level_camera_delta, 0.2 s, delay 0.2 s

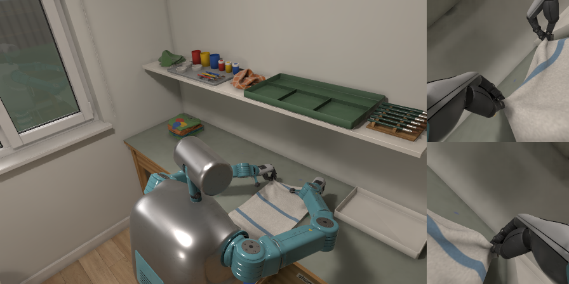R 435 1006 1092, 27 91 32, 58 -42 70, 0, tips 14 43 124, 22 48 125, 5 49 125. L 228 1020 1232, 36 91 22, -77 42 -48, 0, tips 15 -46 122, 22 -57 126, 5 -47 121. Base. Camera 1875, -5 52 85, 100 9 0

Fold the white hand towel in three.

R500500500500500500500t507539477i495472484m500486492 L500500500t505468480i497530484m500504497 B527500500
